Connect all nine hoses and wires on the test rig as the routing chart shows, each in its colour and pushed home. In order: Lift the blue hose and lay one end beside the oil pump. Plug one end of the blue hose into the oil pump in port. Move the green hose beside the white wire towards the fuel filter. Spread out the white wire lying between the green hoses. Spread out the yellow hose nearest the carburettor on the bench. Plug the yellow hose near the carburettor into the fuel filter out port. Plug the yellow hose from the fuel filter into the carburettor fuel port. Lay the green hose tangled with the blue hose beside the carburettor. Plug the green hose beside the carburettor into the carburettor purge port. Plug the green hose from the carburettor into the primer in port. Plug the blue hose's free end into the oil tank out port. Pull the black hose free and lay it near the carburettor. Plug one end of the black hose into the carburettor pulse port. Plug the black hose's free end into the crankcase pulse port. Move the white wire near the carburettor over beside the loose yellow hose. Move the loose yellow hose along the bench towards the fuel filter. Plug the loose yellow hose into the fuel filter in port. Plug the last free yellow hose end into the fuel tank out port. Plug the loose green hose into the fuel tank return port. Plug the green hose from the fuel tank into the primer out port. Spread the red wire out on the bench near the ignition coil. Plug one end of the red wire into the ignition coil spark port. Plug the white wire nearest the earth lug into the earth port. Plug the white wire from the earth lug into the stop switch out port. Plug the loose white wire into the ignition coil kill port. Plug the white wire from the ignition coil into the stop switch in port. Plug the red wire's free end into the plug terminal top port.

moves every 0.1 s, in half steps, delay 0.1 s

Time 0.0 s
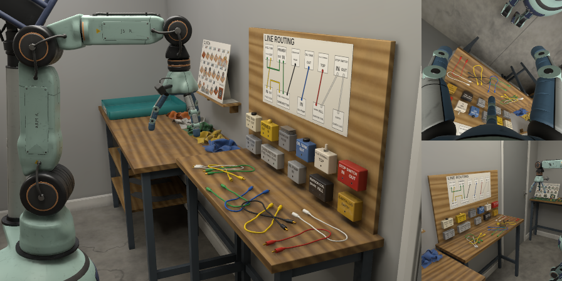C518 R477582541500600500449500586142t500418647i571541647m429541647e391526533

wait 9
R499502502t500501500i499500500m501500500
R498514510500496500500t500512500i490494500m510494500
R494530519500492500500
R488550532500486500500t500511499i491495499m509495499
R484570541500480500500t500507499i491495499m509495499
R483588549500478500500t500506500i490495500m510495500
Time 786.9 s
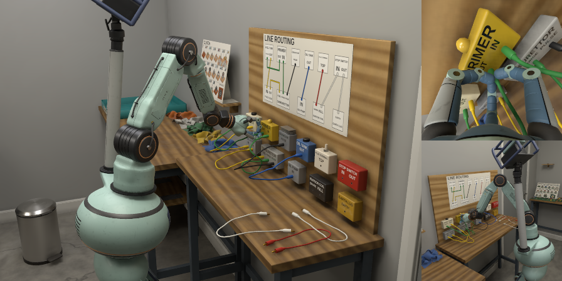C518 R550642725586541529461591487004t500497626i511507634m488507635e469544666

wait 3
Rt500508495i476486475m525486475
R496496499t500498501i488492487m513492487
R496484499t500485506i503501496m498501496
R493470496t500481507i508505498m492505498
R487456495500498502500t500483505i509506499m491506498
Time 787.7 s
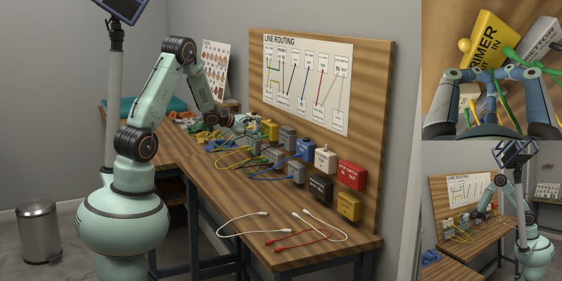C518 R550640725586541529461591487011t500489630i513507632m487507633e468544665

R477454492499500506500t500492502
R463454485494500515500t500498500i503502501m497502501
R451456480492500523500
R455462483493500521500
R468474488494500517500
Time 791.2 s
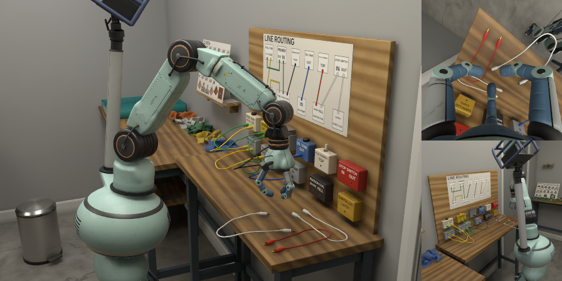C518 R547646556501600491461509592032t500476633i521512633m479512633e480543607

R500568457512508501500
R500546473506504499500
R500522490502502499500
hold
R498500500500500500500
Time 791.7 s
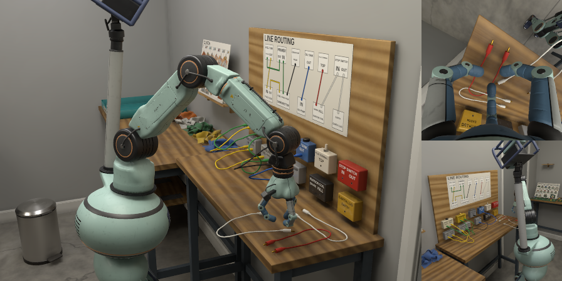C518 R547659548500600500466500594032t500476633i521512633m479512633e488553594

hold
R500500500
hold
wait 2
R499514498500498500500
R496528493500496500500
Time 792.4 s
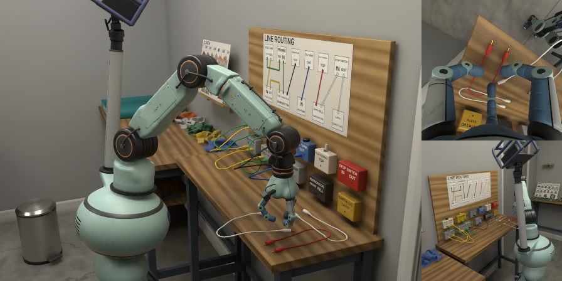C518 R547659548500600500466500594032t500476633i521512633m479512633e488553594

R494546490500492500500
R492558490500490500500
R492560490500490500500
R492556490498492500500
R496546493498494500500
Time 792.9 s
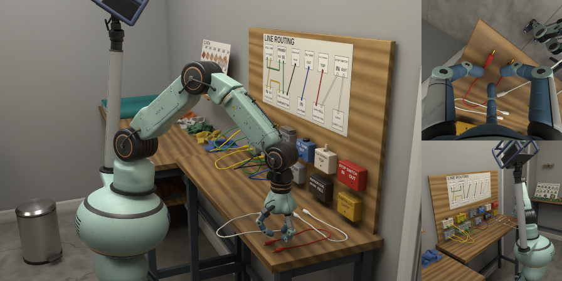C518 R546672545500600501459499591032t500476633i521512633m479512633e491558590

R499536498
R500526500
R500520500
R498512500
hold
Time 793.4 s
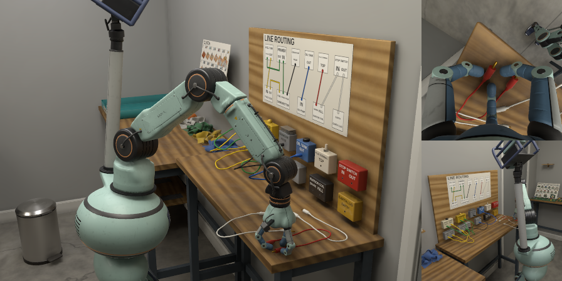C518 R545681544500600500457500590032t500476633i521512633m479512633e494563588

hold
Rt500506500i494497500m506497500
Rt500502499i498499499m502499499
Rt500504498i495497497m505497497
Rt500506496i491495494m509495494
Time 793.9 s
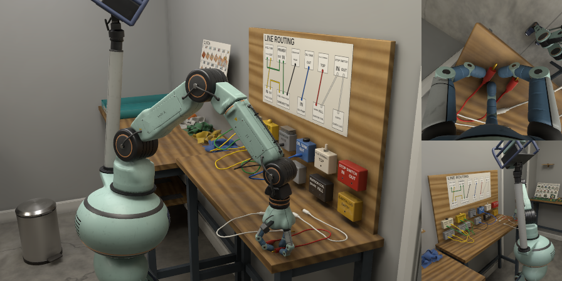C518 R545681544500600500457500590025t500480633i518510633m482510633e494563588

Rt500509496i489494493m511494493
Rt500502502i498499503m502499503
Rt500498502i503501503m497501503
Rt500501499i501498500m500499500
Rt500504497i494496495m506496495
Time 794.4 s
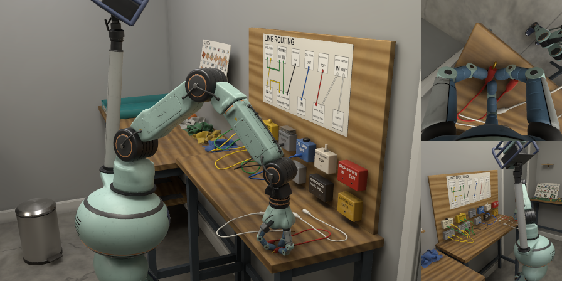C518 R545681544500600500457500590016t500483632i513508631m487508631e494563588

Rt500507497i491495495m509495495
Rt500505499i494497498m506497498
hold
Rt500505498i495496497m505496498
Rt500504498i497497497m503497498
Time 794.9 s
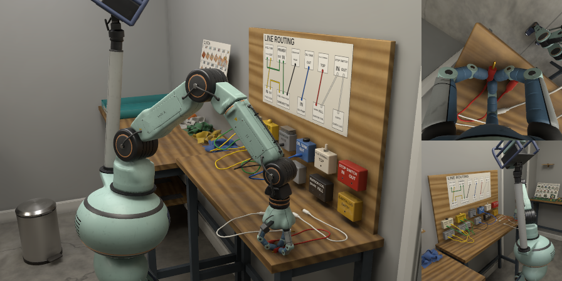C518 R545681544500600500457500590010t500485631i509507630m490507630e494563588

Rt500499500i503500500m498500500
Rt500493501i509504501m491504501
R500500500t500491502i511505502m489505502
Rt500492501i510505502m489505503
Rt500496500i505503501m494503501
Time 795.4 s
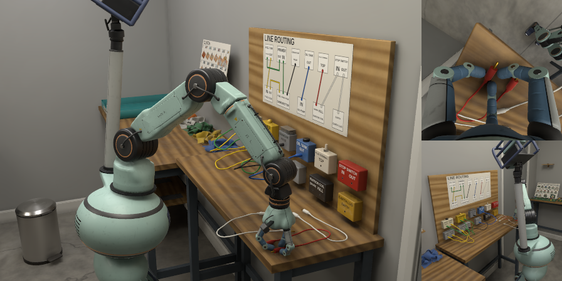C518 R545681544500600500457500590023t500479632i516510631m484510631e494563588

Rt500499500m498501501
hold
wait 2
R495500497500498500500
R491500494500496500500
R493500496
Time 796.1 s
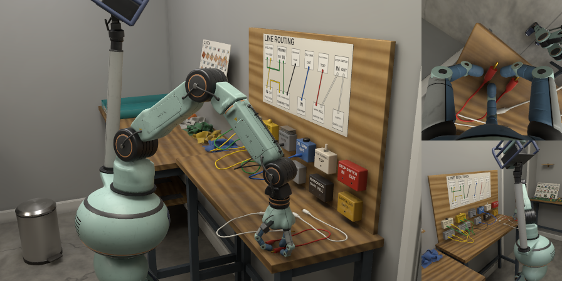C518 R545681544500600500456500590033t500475633i521513633m479512633e494563588

hold
hold
Rt500507500i495497500m506497500
Rt500502499i498499499m502499499
Rt500505498i495497498m505497497
Rt500504500i496497500m505497500
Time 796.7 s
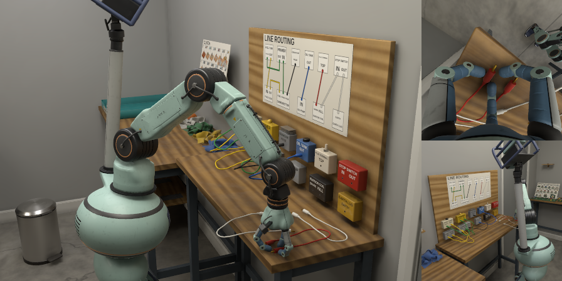C518 R543681544500600500455500589026t500479633i518511632m482511633e493563588

Rt500508501i497498501m504498501
Rt500503501i497498501m503498501
Ri496498500m504498500
Rt500501498i497498498m503498498
Rt500505496i494496495m507496495
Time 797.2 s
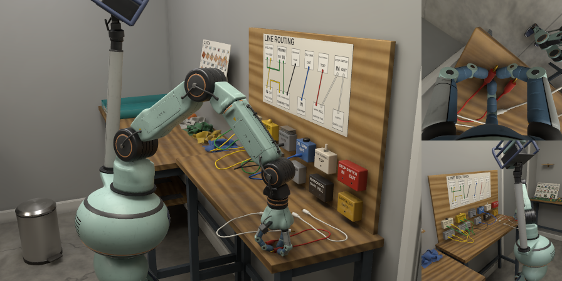C518 R543681544500600500455500589017t500484633i515509633m486509633e493563588

Rt500509494i491494492m510494492
Rt500506496i495496496m506495495
Rt500506497i497497499m505495497
Rm504494497
Ri498496499
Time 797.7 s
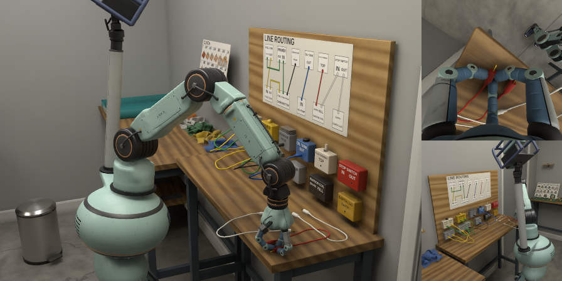C518 R543681544500600500455500589011t500485631i510507630m490508631e493563588

Rm504493496
R500498500
R504486501
R507470504500502500500
R512454509500504500500
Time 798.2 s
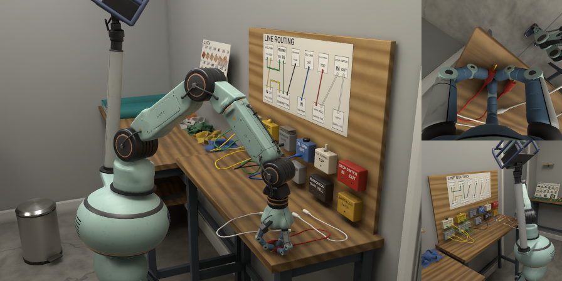C518 R544680544500600500455500589012t500485632i510507631m489508631e493562588

R516440512502504500500i499496498m503493496
R518432512502506500500
R520428513501508502500
R521430513501510502500
R523432514504512501500
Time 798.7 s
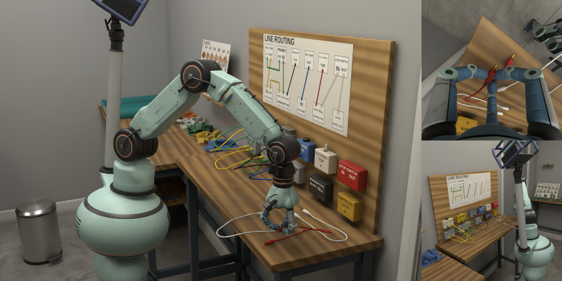C518 R548664547500600501460499592012t500484632i510507631m489507631e490556593

R525432516504514501500t500507496i500496499m503493497
R526432519504516501500
R528434521504516501500
R527434523506516501500
R525434523506518501500i501496499
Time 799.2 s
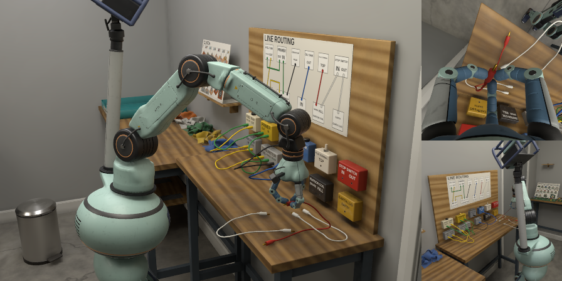C518 R555645552499600503473497596012t500484632i510507631m489507632e488553596

R525436523506518501500t500508495i500495499m504492496
R523436524508520502500t500507495i501496499m503493496
R521436526510522502500t500508495i499495498m504493495
R518434527510524500500i498495498m505492495
R516434527513526499500t500509494i497494497m505491494
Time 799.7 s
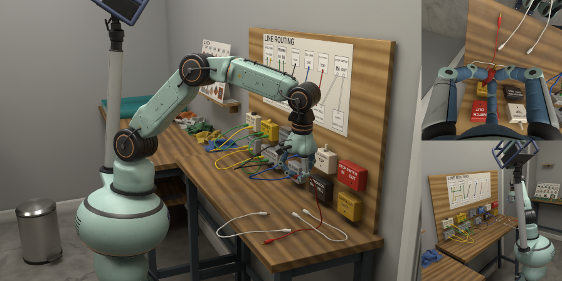C518 R561629558499600509489491599012t500484632i511507631m489507632e489553598

R514432526515528499500t500507495i499495498m504492495
R512432528516530500500t500508495i498495498m505491494
R512432528517532498500i498494498
R509432529519532496500t500509495
R509432531520532494500
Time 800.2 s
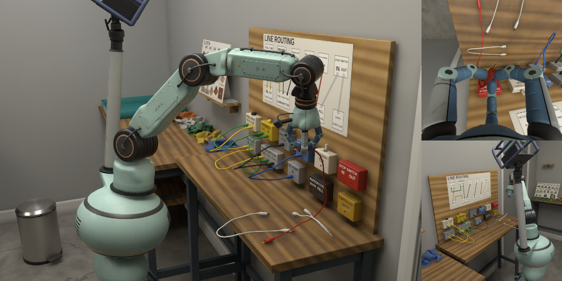C518 R565608566504597522518478596011t500484632i511506631m489507631e488552598

R508432529518534494500
R508436529516532494500t500507496i500495499m504493496
R506444526516528494500i501496499m503494496
R506458520512522495500t500506496
R505470514509516496500t500507496m503494497
